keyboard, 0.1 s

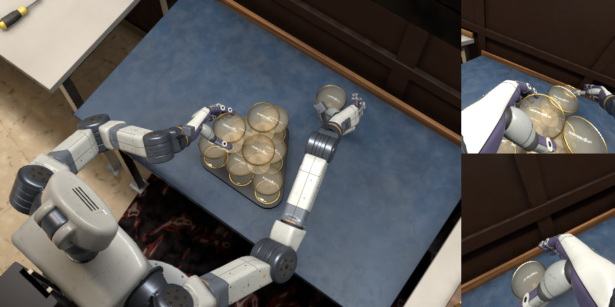R 228 1649 838, -19 60 78, 97 0 24, 96, tips 15 -13 123, 21 106 124, 4 106 125, -13 107 122, -27 101 104. L -77 1565 719, 80 60 -6, -7 0 -100, 80, tips 15 1 125, 21 -95 125, 4 -92 126, -13 -89 122, -28 -91 109. Base. Camera 2560, -4 92 38, 100 5 0

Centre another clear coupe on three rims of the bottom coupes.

R> a1 f3 w2 L> f1 x15
